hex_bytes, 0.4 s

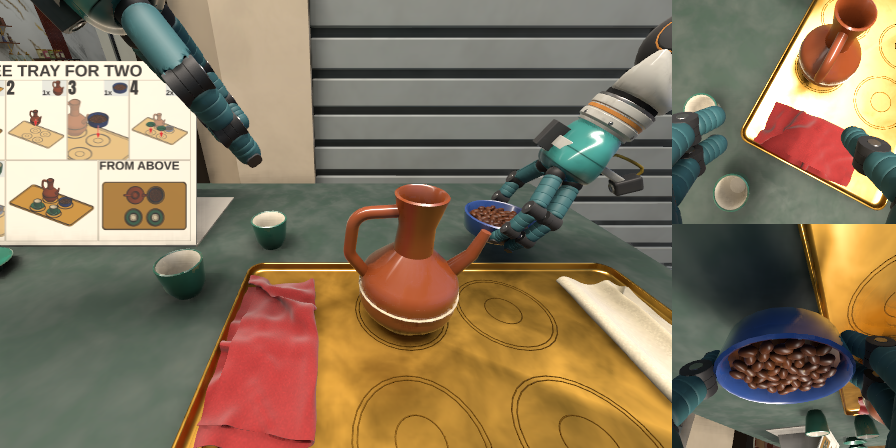R 236 194 348, -45 88 14, -28 0 -96, 80, tips 0 -50 146, 12 47 147, -12 49 146. L -87 49 244, 46 86 21, 42 0 -91, 84, tips 0 51 145, 12 -50 147, -12 -50 147. Base. Head 0 30. Camera 260, 0 50 87, 100 0 0

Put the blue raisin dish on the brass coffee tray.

888A317E171F7FD6557B180080080080080080080080080080080080080080080055C800800800800800800800800800800800800800800
